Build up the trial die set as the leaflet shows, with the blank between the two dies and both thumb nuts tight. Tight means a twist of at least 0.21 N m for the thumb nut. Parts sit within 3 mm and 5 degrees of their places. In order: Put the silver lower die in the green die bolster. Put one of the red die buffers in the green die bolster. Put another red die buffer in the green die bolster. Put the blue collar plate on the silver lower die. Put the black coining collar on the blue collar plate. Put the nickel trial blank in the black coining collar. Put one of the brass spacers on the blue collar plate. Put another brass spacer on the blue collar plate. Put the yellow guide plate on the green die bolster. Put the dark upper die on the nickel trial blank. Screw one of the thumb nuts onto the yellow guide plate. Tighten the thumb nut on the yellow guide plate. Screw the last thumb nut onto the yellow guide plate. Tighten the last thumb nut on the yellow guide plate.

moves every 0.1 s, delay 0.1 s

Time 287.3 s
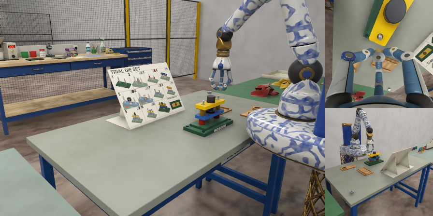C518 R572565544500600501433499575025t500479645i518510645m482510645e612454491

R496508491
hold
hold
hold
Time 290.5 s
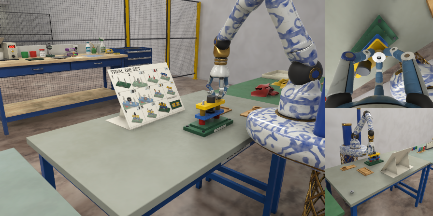C518 R570573540500600500584500446025t500481645i518510646m482512645e591462479

R499500501500500500500
Rt500506497i490495495m510492495
Rt500502499i496498498m503497498
Rt500499500i501500500m499500500
R500499501t500499500i501500500m499500500
R500497500t500498500i501500500m499500500
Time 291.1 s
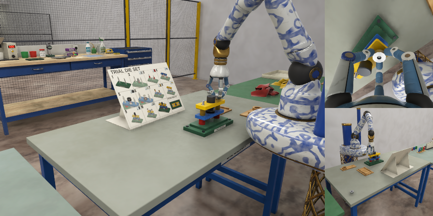C518 R569573540500600500584500445028t500480645i519512646m481513646e591462479

R500491499t500498500i501500500m499500500
R501486499500495500500t500500502m498500501
R501489499500475500500t500501502
R500496500500454500500t500502501
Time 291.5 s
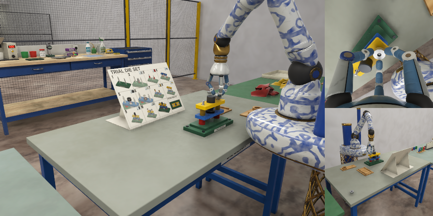C518 R570570539500600500585500448031t500478645i520512646m480513646e594460478

R500500501500444500500t500502499i497499499m503498499
R500500501499442500500t500507497i490495497m510494496
R500499500499442500500t500502500i497498501m504497500
R500499500500442500500i498499501m502498501
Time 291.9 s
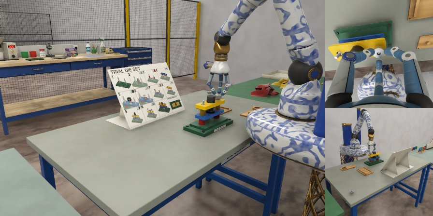C518 R570569540500600500594500534021t500483645i516509645m483510645e602457484

R500500500500442500500t500499501i501500501m499500501
R500500500499443500500t500506497i492496496m507496496
R500500500499443500500t500499500i500500501m501500500
R500499500499442500500t500498501i501501501
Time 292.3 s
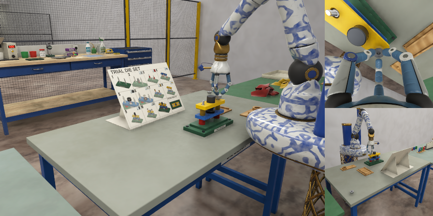C518 R570569539500600500543500590018t500483646i515509645m485509645e605456487

R500499500499442500500
R500500500499443500500
R500500500499443500500
R500500500500442500500
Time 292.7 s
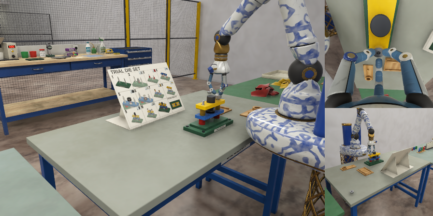C518 R570569539500600500457500590020t500481646i515509646m485509646e609455490

R500500500500442500500
R500500500499442500500
R500500500499443500500
R500499500499442500500e501500501
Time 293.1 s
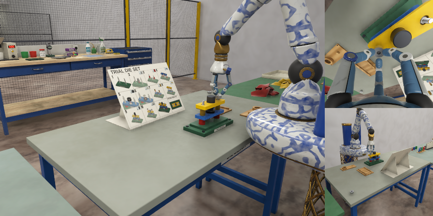C518 R570569539500600500403500524021t500481647i516509646m485509646e611455492

R500499500500442500500
R500500500500442500500
R500500501500442500500
R500500501500442500500
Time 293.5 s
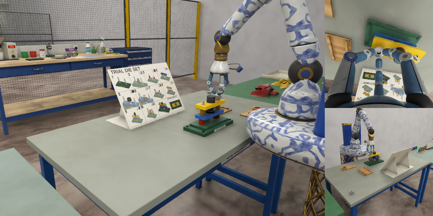C518 R570569539500600500420500440021t500481647i516509646m485509646e612455493

R500500500500443500500
R500500500499442500500
R500499500499442500500
R500500500500446500500
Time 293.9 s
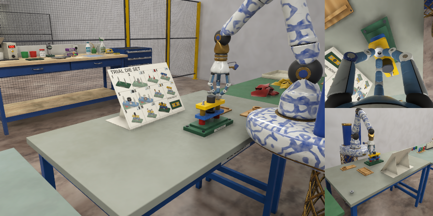C518 R570569540500600500496500400021t500481647i516509646m485509646e613455495

R500504499500467500500
R500507500500493500500
R500505501500523500500
R500503500501547500500
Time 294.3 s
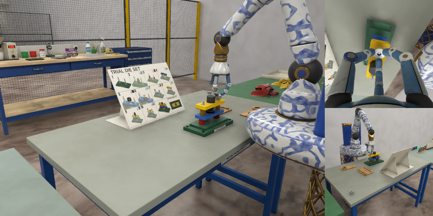C518 R570570539500600500544500410021t500481647i515510646m484510646e614455496

R500503500501557500500m499499501
R499503500500559500500i500501501m499498501
R499503500500560500500
R499503500501559500500e493501494
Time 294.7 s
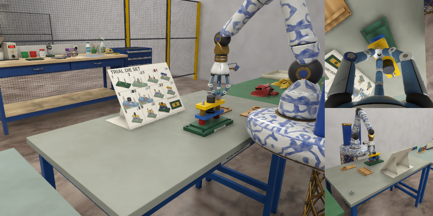C518 R570570539500600500469500405021t500481647i516508646m485510646e612455495

R500503500501559500500
R500503501500559500500t500501500i499503502m498499501
R500503501500560500500m498499501
R499503501501559500500i499504502m497499501
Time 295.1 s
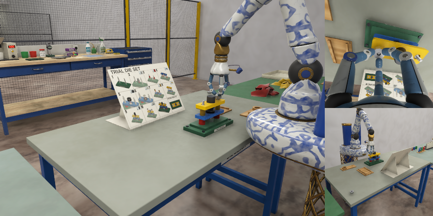C518 R570570539500600499407500464020t500481647i516507646m485509646e610455493

R499503500501559500500
R500503501500559500500i500505501
R500504501500559500500i500506501e490502494
R500503501501560499500m500501500
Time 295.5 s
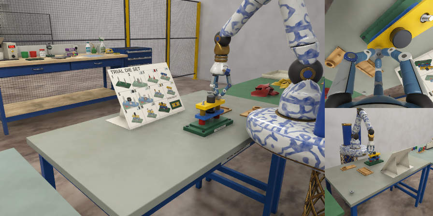C518 R570570539499600500413500549021t500481647i516507646m483508647e609455491

R500503501501560499500
R500503501501560500500i501506502m501501500
R500503501501559500500
R500503501500559500500i502506502
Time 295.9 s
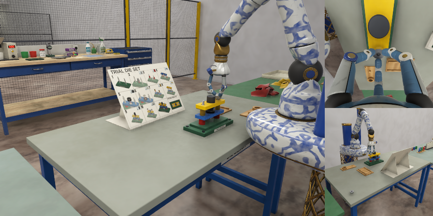C518 R570570539500600500484500599021t500482647i515508646m482509647e606456488

R500503501500559500500i502506502m502501499e487504491
R500503500500559499500i502505502
R500502500501560499500i501501501
R500502501501559500500i500497500
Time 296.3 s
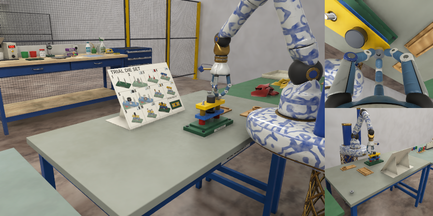C518 R570571539500600500574500568024t500482647i517514648m484511646e600458483

R500502500501559500500i499495499
R500502500501559499500i499496498m501498500e481510484
R500502500501559499500i498496498
R500502500501560500500
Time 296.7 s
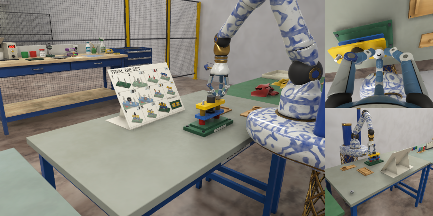C518 R570571539500600500600500497023t500482647i518512648m484511646e595460479

R500502501501560500500i497496498m500497500
R500502501500555500500
R500502500500535500500m500496500
hold
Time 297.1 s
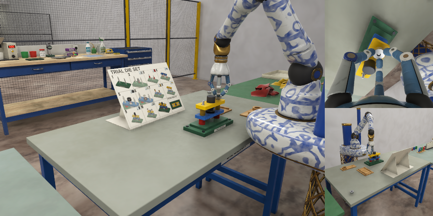C518 R570571539500600500563500422023t500481647i517510647m484511647e587465473

R500502501500503499500i496497499
hold
Ri496497499m500496500
Rt500501499
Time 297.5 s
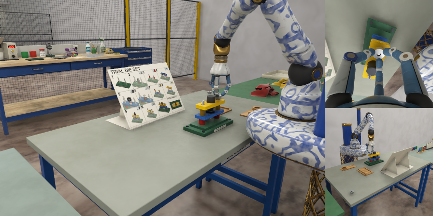C518 R570571539500600500554500416022t500481647i517510647m484510647e585466472

R500498501i497497498
R500495501500496500500i497497498m500496499
R499496500500476500500
R499498500500454500500i500501500m500500499
